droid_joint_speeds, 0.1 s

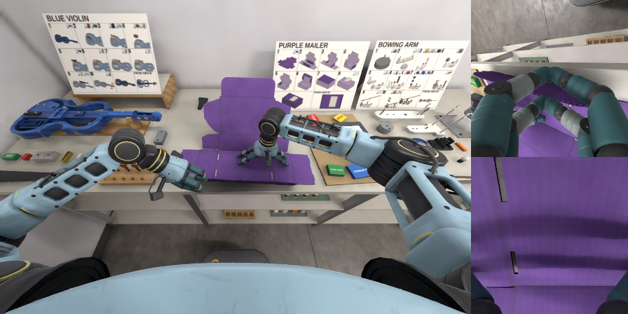R joints 70 32 -85 91 73 -84 -29, 479 -107 -4, 0 1 -100, 3 100 1, 112, tips 19 -96 111, 19 94 113, -19 95 113, -19 -96 112. L joints 25 62 -36 133 89 -73 -50, 336 113 89, -5 -58 -81, 22 79 -58, 0, tips 19 5 130, 19 -5 130, -19 -8 132, -19 0 128. Torso joints 702. Base. Head 0 55. Camera 123 2 541, 57 0 -82, 0 -100 0

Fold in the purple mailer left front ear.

[0.00, 0.00, 0.00, -0.01, 0.00, 0.00, 0.00, 0.00, 0.000, 0.005, 0.015, 0.000, 0.000, 0.000, 0.000, 0.000, 0.000, 0.000, 0.000, 0.000, -1.06, 0.33, 0.10, -0.40, 0.41, 1.18, -0.54, 1.00, 0.000, 0.000, 0.000, 0.000, 0.000, 0.000, 0.000, 0.000, 0.000, 0.000, 0.000, 0.000, 0.000, 0.000, 0.000, 0.00, 0.00, 0.00]
